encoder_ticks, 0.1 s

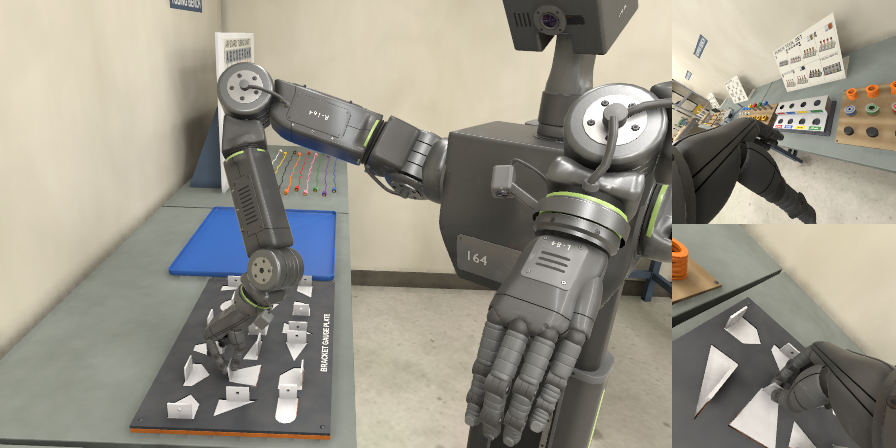R joints -49 125 -1 133 -143 60 -34, 352 -379 35, -7 6 -100, 58 -81 -9, 0, tips 13 32 104, 20 43 105, 6 44 105, -8 36 47, -19 35 42. L joints 142 40 -121 125 87 -66 83, 459 116 324, 0 0 -100, -100 0 0, 81, tips 13 10 103, 18 -89 104, 3 -90 105, -11 -90 102, -24 -88 86. Torso joints 761. Base. Camera 797 218 571, -72 -60 -35, -65 76 4
1489,3473,2042,3563,418,2733,1664,0,13,32,104,20,43,105,6,44,105,-8,36,47,-19,35,42,3659,2506,672,3470,3038,1294,2987,81,13,10,103,18,-89,104,3,-90,105,-11,-90,102,-24,-88,86,761,0,0,2048

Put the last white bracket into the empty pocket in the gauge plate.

1480,3453,2040,3577,371,2755,1691,1,15,45,100,18,36,102,5,38,102,-8,36,46,-18,35,42,3659,2506,672,3470,3038,1294,2987,81,13,10,103,18,-89,104,3,-90,105,-11,-90,102,-24,-88,86,761,0,0,2048
